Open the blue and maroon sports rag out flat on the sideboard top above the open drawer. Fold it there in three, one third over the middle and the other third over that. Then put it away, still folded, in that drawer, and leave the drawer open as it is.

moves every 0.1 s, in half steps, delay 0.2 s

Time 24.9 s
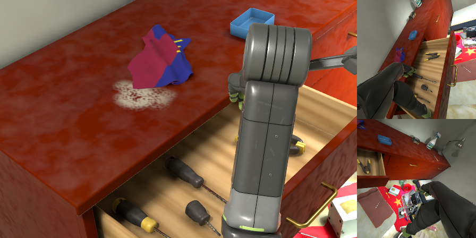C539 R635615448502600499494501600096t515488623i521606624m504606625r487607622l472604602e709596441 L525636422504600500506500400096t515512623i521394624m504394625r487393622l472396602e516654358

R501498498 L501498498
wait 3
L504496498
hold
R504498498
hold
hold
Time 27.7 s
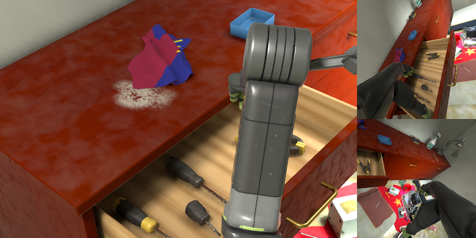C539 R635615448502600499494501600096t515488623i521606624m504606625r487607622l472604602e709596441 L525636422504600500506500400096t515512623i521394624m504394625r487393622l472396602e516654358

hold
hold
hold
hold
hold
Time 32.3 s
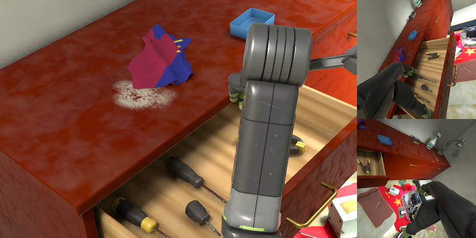C539 R635615448502600499494501600096t515488623i521606624m504606625r487607622l472604602e709596441 L525636422504600500506500400096t515512623i521394624m504394625r487393622l472396602e516654358

hold
hold
hold
hold
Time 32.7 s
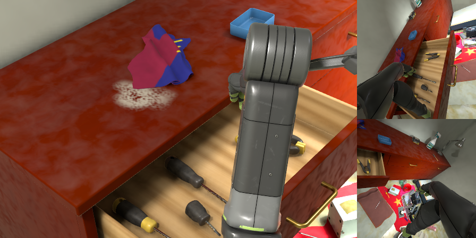C539 R635615448502600499494501600096t515488623i521606624m504606625r487607622l472604602e709596441 L525636422504600500506500400096t515512623i521394624m504394625r487393622l472396602e516654358

hold
hold
hold
hold
hold
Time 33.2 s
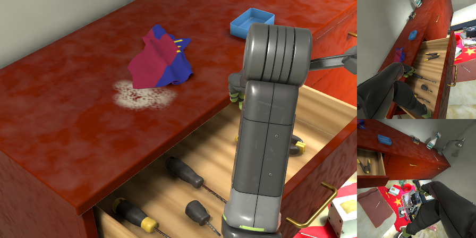C539 R635615448502600499494501600096t515488623i521606624m504606625r487607622l472604602e709596441 L525636422504600500506500400096t515512623i521394624m504394625r487393622l472396602e516654358

hold
hold
hold
hold
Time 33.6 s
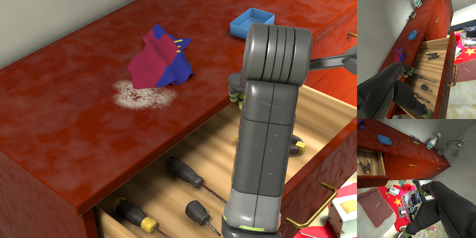C539 R635615448502600499494501600096t515488623i521606624m504606625r487607622l472604602e709596441 L525636422504600500506500400096t515512623i521394624m504394625r487393622l472396602e516654358

hold
hold
hold
hold
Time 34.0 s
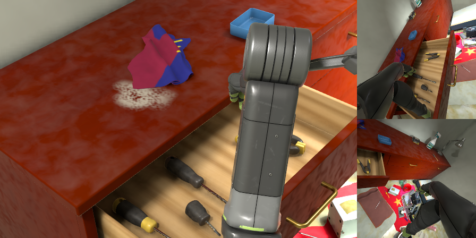C539 R635615448502600499494501600096t515488623i521606624m504606625r487607622l472604602e709596441 L525636422504600500506500400096t515512623i521394624m504394625r487393622l472396602e516654358

hold
hold
hold
hold
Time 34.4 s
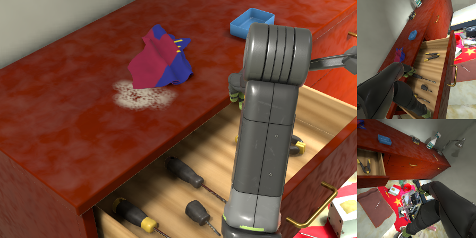C539 R635615448502600499494501600096t515488623i521606624m504606625r487607622l472604602e709596441 L525636422504600500506500400096t515512623i521394624m504394625r487393622l472396602e516654358

hold
hold
hold
hold
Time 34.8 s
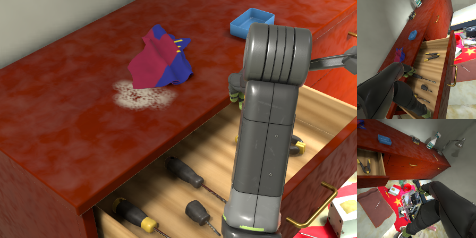C539 R635615448502600499494501600096t515488623i521606624m504606625r487607622l472604602e709596441 L525636422504600500506500400096t515512623i521394624m504394625r487393622l472396602e516654358

hold
hold
hold
hold
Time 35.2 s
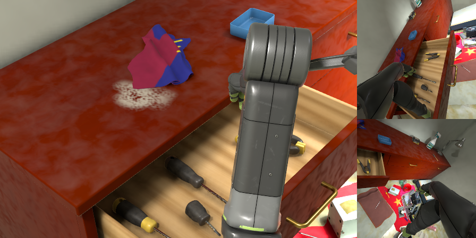C539 R635615448502600499494501600096t515488623i521606624m504606625r487607622l472604602e709596441 L525636422504600500506500400096t515512623i521394624m504394625r487393622l472396602e516654358

hold
hold
hold
hold
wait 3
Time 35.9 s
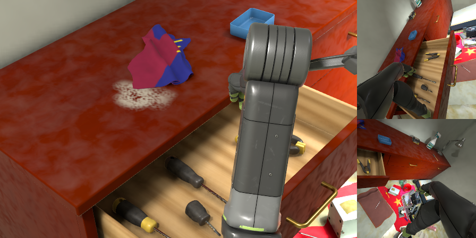C539 R635615448502600499494501600096t515488623i521606624m504606625r487607622l472604602e709596441 L525636422504600500506500400096t515512623i521394624m504394625r487393622l472396602e516654358

hold
hold
hold
hold
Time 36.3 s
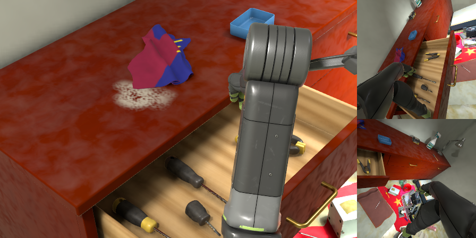C539 R635615448502600499494501600096t515488623i521606624m504606625r487607622l472604602e709596441 L525636422504600500506500400096t515512623i521394624m504394625r487393622l472396602e516654358

hold
hold
L478504531505490496500t500498501i500502501m500502500r500502500l500501501
L455512566509478494500t500493501i500507501m500508500r500508500l500505503
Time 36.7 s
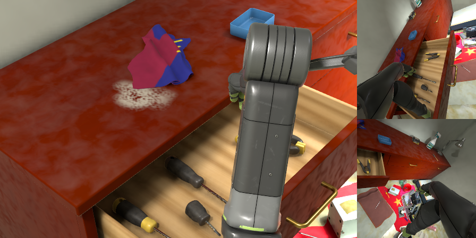C539 R635615448502600499494501600096t515488623i521606624m504606625r487607622l472604602e709596441 L525636422504600500506500400096t515512623i521394624m504394625r487393622l472396602e516654358

R501498498 L440520585512472491500t500489501i500511501m500512500r500512500l500508504
L442520586513472493500t500488500i500513500m500512500r500512500l500508504
L442518582513470493500t500488500i500511500m500512500r500512500l501508504
L445516579513470493500t500488500i500511500m500512500r500512500l501507503
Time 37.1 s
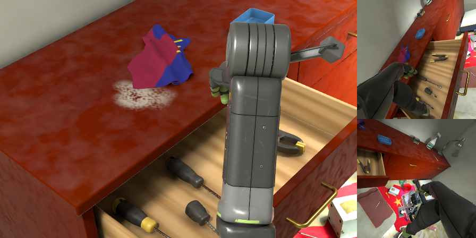C539 R635615448502600499494501600096t515488623i521606624m504606625r487607622l472604602e709596441 L517639433508600505518504402089t515505624i521402626m504401625r488401622l472400605e516653359

L446516580513472493500t500486500i500512500m500512500r500512500l501510502
L447518583515472494500t500487500i500512500m500512500r500512500l500512501
L444518583515472494500t500489500i500512500m500512500r500512500l500511500
L440516582513470493500t500493500i500505500m500505500r500505500l499510500
